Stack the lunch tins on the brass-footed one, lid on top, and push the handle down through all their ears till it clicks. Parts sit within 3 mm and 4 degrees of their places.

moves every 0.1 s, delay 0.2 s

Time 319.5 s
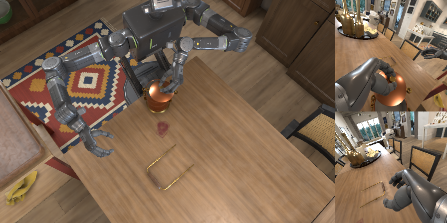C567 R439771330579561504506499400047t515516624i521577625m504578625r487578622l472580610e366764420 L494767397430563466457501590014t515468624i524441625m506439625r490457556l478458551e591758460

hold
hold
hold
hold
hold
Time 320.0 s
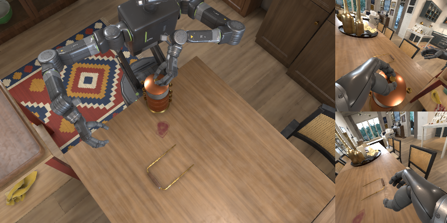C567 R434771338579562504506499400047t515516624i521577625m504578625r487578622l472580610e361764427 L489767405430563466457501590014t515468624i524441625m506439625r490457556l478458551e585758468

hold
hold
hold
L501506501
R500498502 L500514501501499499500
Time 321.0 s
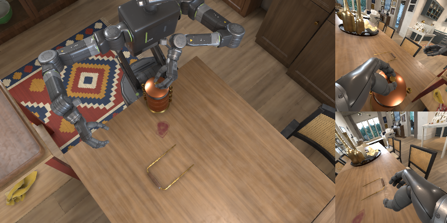C567 R434771337579562504506500400047t515516624i521577625m504578625r487578622l472580610e361764428 L490775404431564466456500590014t515468624i524441625m506439625r490457556l478458551e585762467

L500504502
L501504502
L501504502m500509495
hold
hold
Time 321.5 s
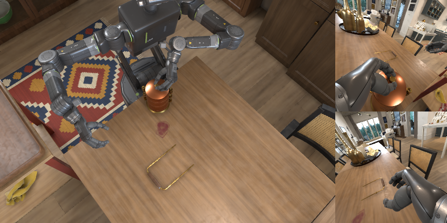C567 R434771337579562504506500400047t515516624i521577625m504578625r487578622l472580610e361764428 L490779404432565466456501590014t515468624i524441625m506439625r490457556l478458551e585765467

L500500501
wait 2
Ri500502501
Rt500494501i501509501m500504501r500494498l501499500
Rt500484502i502516502m501514502r501478488l503484497
Rt500477500i503523499m502522501r502466468l506465482
Rt500479497i502516498m502523499r502472455l506462460
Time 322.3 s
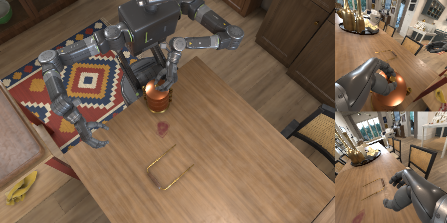C567 R434771337579562504506500400051t515514624i521581626m504579625r487577621l472580610e361764428 L490780404432565466456500590014t516469624i524441625m507439624r490457556l478458551e585766467

Rt500488497i501510497r502485463l503479456
Rl500496473
Rr500499494l500500491
Rr500501495l501500496
R501499501t500508501i500499500m500497500 Lt500488497i498506498m499506498
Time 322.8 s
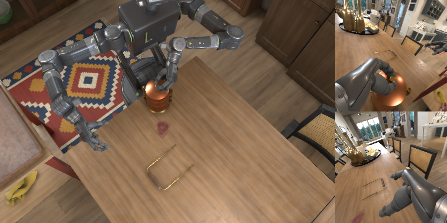C567 R434771337579562504506500400096t515488623i523602625m506606625r490539571l478539564e361764428 L490780404432565466456500590014t516469624i524441625m507439624r490457556l478458551e585766467

R505501498500503501500t500514501i500494500m500491500 Lt500496499i499502499m500502499
R511505494501506503500t500516501i500491499m500488500 Lt500501500i500499500m500499500
R519511489502509506500t500514500m500488500 Lt500501500
R526516485503512508500t500507500i500492499m500488500 Lt500502500i500498500m500498500
R531519482504515510500t500507500m500488500 Lt500502500i500498500m500497500
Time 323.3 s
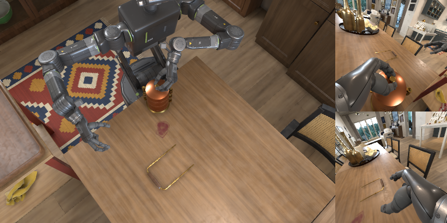C567 R436772336578563502502500400080t515501624i523594626m506598625r490540567l479539560e362764427 L490780404432565466456500590016t516470624i524440625m507438624r490457556l478458551e585766467

R534520480504517510500i500494500m500495500 L500498502t500506500i500493500m500493501r500501501l500501501e499495499
R535521478503518510500i500494500m500496500 L500491502t500511500i500487500m500485501r500501502
R535523478503518510500t500504500i500497500r500500499 L502482502t500511500i500486500m499483501r500502506l501502505
R536523478503518511500t501515499i500493500m500493499r500500497l500500498 L511472505m500491500r500501504l501501503
R536524478504518511500t500503500i500498500m500498500r500500499l499500500e547502461 L522469508500499501500m500498500l501501506
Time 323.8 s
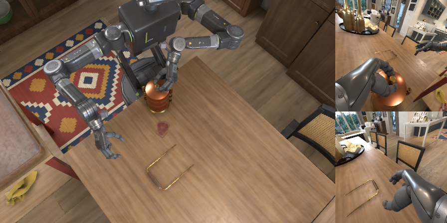C567 R448781327567573490480505402059t515511624i523586625m506584625r490540567l479539560e372765412 L490780404432565466456500590026t516474624i524435625m507433624r490458556l478459551e585764467

R537525477504517511500t500495500m500501500r500500501l500500501e554501462 L537473513r500500502
R537525476503518511500i500502500l500500501e559502465 L547480517500498501500l501501504
R537527477503518511500t500495500e564504469 L553488519499498500500r500500502l500500502
R537529477503517511500e568505474 L553492519499498500500t499500500r500500502
R535529477504516510500 L553495518500498501500r500500502
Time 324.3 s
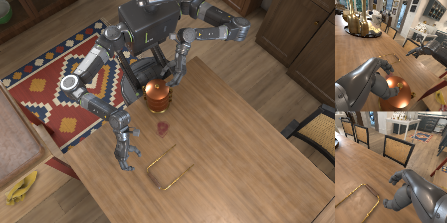C567 R467796313546586477448505414053t515513624i523581625m506582625r490540566l479539560e395766393 L503767408432564465454500589047t516484624i524423625m507422625r490459562l479461559e594758478

R532528479503515509500 L553496518r500500502e523507556
R523524486502511506500 L554498519500499501500e519507559
R514518492501507504500 L555498519499498500500r500500501
R505509497 L554500519
R502502499500501501500 L552500519500498500500
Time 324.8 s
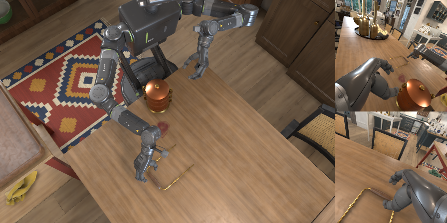C567 R482809302527592473429500429055t515512624i523582625m506582625r490540566l479539560e427769384 L527765415432563463451500587047t515484624i524423625m507422625r490459565l478461560e607761505

R499500500 L553502518500498501500
L554503518
L554505518500498501500
L552505518
L549506517500498500500
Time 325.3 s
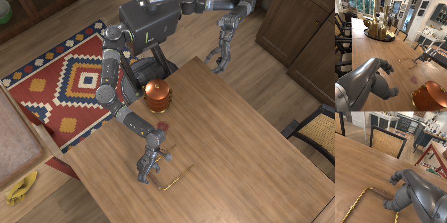C567 R484813300523593473426499433055t515512624i523582625m506582625r490540566l479539560e432770384 L557766425433562460448500586047t515484624i524423625m507422625r490459566l478461560e610766531

L543508515
L532509511499499500500
L521508507
L510505503
hold
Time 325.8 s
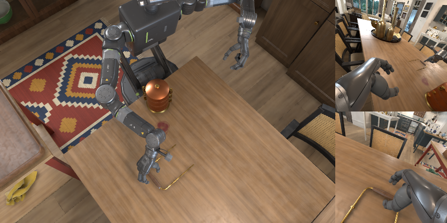C567 R484813300523593473426499432055t515512624i523582625m506582625r490540566l479539560e432770384 L580770432434562458446500584047t515484624i524423625m507422625r490459566l478461560e607768547

hold
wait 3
L498499501
R498499500 L497499500
hold
hold
